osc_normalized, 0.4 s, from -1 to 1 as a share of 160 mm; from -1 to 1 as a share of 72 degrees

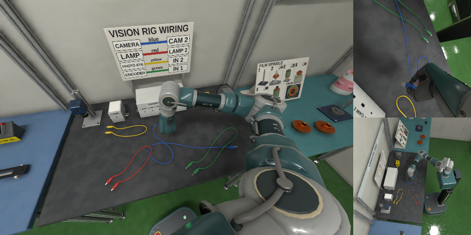R 479 -156 124, 65 18 -74, -75 0 -66, 0, tips 16 37 123, 17 58 125, 7 45 63, -10 43 56, -22 42 51. Base. Camera 121 -40 621, 57 -30 -77, -47 -88 0

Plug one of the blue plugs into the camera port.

[0.260, 0.384, 0.033, 0.070, -0.129, 0.116, 1.00, 0.000, 0.000, 0.000, 0.000, 0.000, 0.000, 0.000, 0.000, 0.000, 0.000, 0.000, 0.000, 0.000, 0.000, 0.000, 0.000, 0.000, 0.000]
